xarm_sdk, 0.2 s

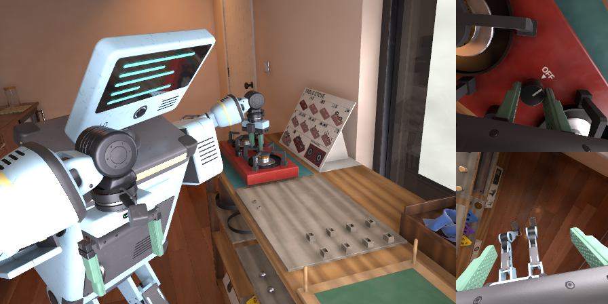R 352 -175 1110, 0 0 -100, 0 -100 0, 110. L -27 745 976, 0 0 -100, 100 -1 0, 33. Base. Camera 818 -445 1479, -61 72 -33, 78 62 -8
right.set_servo_cartesian([351.8, -175.0, 1109.9, -180.0, 0.0, 0.0])
right.set_gripper_position(850)
left.set_servo_cartesian([-27.0, 745.2, 975.6, -179.9, -0.3, 89.6])
left.set_gripper_position(255)
base.move(0.0, 0.0, 0.0)

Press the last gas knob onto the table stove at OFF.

right.set_servo_cartesian([351.6, -175.1, 1109.8, -180.0, 0.0, 0.0])
left.set_servo_cartesian([-27.1, 745.2, 972.8, -180.0, -0.3, 89.6])
left.set_gripper_position(0)
base.move(0.1, 0.0, 0.0)
